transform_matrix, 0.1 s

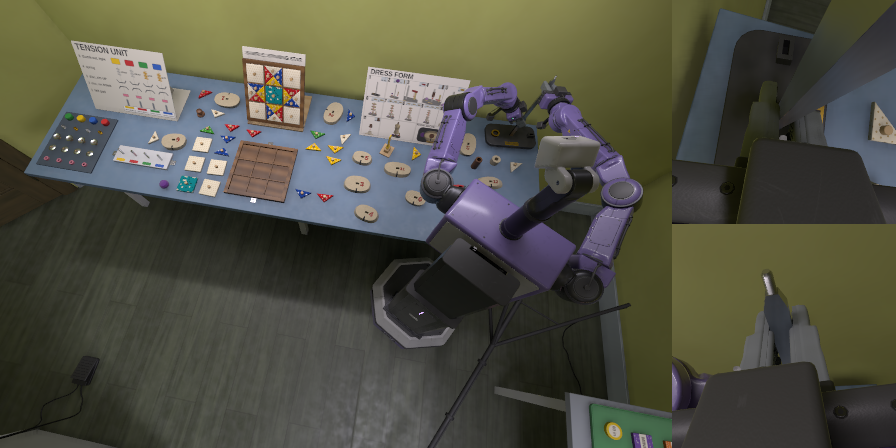R 732 177 323, 78 56 -28, 58 -82 -1, 14. L 726 169 122, 40 -58 -72, -82 -57 1, 12. Base. Camera -511 158 1331, 27 24 -93, 66 -75 -1
right matrix: 0.229 0.579 0.783 0.732 0.156 -0.816 0.557 0.177 0.961 -0.005 -0.278 0.323; gripper: 0.014
left matrix: 0.416 -0.819 0.395 0.726 -0.583 -0.574 -0.576 0.169 0.698 0.009 -0.716 0.122; gripper: 0.012
base: 0.000 0.000 0.000

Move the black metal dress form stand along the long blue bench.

right matrix: 0.210 0.575 0.791 0.724 0.147 -0.818 0.556 0.174 0.967 0.000 -0.256 0.374; gripper: 0.000
left matrix: 0.407 -0.817 0.408 0.722 -0.580 -0.576 -0.576 0.168 0.706 -0.003 -0.708 0.169; gripper: 0.000
